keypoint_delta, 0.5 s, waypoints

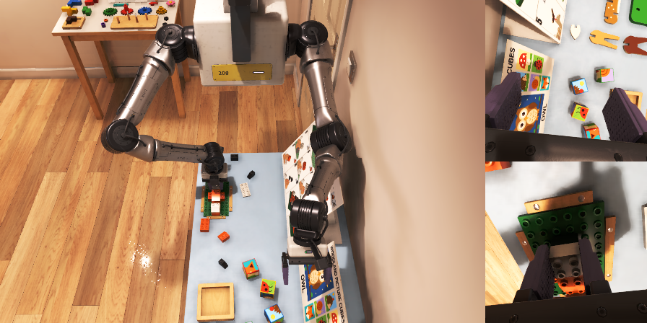R -131 1239 906, 0 100 0, 100 0 1, 30. L 141 979 417, 0 82 -57, -100 0 0, 94. Base. Camera 1285, -2 77 64, 100 2 0

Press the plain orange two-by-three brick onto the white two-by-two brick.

R500501501486500500514500500 L500500500 B500500500
